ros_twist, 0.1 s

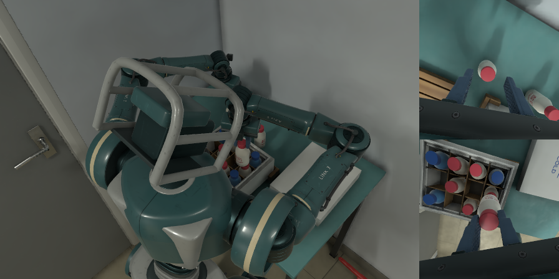R 355 16 1025, 8 2 -100, 25 -97 0, 29. L 618 220 932, 26 -1 -97, -2 -100 1, 52. Base. Camera -251 -338 1883, 51 40 -76, 53 -84 -9

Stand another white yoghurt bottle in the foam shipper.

right_twist: {linear: {x: 0.059, y: 0.120, z: -0.009}, angular: {x: -0.02, y: 0.02, z: 1.21}}
right_gripper: {position: 0.000}
left_twist: {linear: {x: 0.000, y: 0.000, z: 0.000}, angular: {x: 0.00, y: 0.00, z: 0.00}}
left_gripper: {position: 0.052}
cmd_vel: {linear: {x: 0.000, y: 0.000}, angular: {z: 0.00}}
